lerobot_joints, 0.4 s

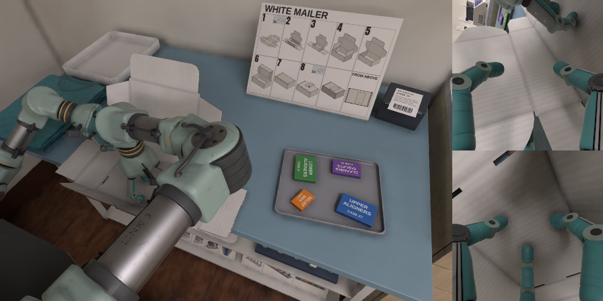R joints 91 16 -104 99 116 -91 -11, 466 -24 876, 0 -1 -100, -51 86 -1, 55, tips 0 -38 145, 36 21 145, -24 14 143. L joints 35 24 -15 96 -124 92 158, 559 88 953, 26 -87 -42, -80 4 -59, 77, tips 0 46 146, 38 -22 146, -43 -25 146. Torso joints 356. Base. Camera 169 -425 1511, 58 30 -76, 40 -91 -6
{"right_j1.pos": 91.4, "right_j2.pos": 15.7, "right_j3.pos": -104.2, "right_j4.pos": 98.9, "right_j5.pos": 115.8, "right_j6.pos": -91.2, "right_j7.pos": -10.5, "right_grip.pos": 39, "right_thumb_x.pos": 0.0, "right_thumb_y.pos": -38.2, "right_thumb_z.pos": 144.7, "right_index_x.pos": 35.6, "right_index_y.pos": 21.1, "right_index_z.pos": 145.5, "right_middle_x.pos": -23.7, "right_middle_y.pos": 13.5, "right_middle_z.pos": 142.8, "left_j1.pos": 35.2, "left_j2.pos": 24.4, "left_j3.pos": -15.3, "left_j4.pos": 96.2, "left_j5.pos": -123.9, "left_j6.pos": 92.0, "left_j7.pos": 157.9, "left_grip.pos": 54, "left_thumb_x.pos": 0.0, "left_thumb_y.pos": 46.4, "left_thumb_z.pos": 146.3, "left_index_x.pos": 38.0, "left_index_y.pos": -21.6, "left_index_z.pos": 146.2, "left_middle_x.pos": -42.9, "left_middle_y.pos": -25.2, "left_middle_z.pos": 145.9, "t1.pos": 355.9, "forward.pos": 0.0, "left.pos": 0.0, "turn_left.pos": 0.0}

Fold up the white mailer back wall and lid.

{"right_j1.pos": 90.2, "right_j2.pos": 16.0, "right_j3.pos": -104.2, "right_j4.pos": 98.7, "right_j5.pos": 114.4, "right_j6.pos": -90.4, "right_j7.pos": -11.0, "right_grip.pos": 54, "right_thumb_x.pos": 0.0, "right_thumb_y.pos": -47.9, "right_thumb_z.pos": 146.3, "right_index_x.pos": 39.9, "right_index_y.pos": 23.2, "right_index_z.pos": 146.3, "right_middle_x.pos": -39.8, "right_middle_y.pos": 23.1, "right_middle_z.pos": 146.6, "left_j1.pos": 29.6, "left_j2.pos": 28.8, "left_j3.pos": -19.7, "left_j4.pos": 102.5, "left_j5.pos": -121.1, "left_j6.pos": 85.8, "left_j7.pos": 132.3, "left_grip.pos": 47, "left_thumb_x.pos": 0.0, "left_thumb_y.pos": 47.0, "left_thumb_z.pos": 147.1, "left_index_x.pos": 41.7, "left_index_y.pos": -24.0, "left_index_z.pos": 146.4, "left_middle_x.pos": -38.7, "left_middle_y.pos": -21.6, "left_middle_z.pos": 147.3, "t1.pos": 355.6, "forward.pos": -0.1, "left.pos": 0.0, "turn_left.pos": 0.0}
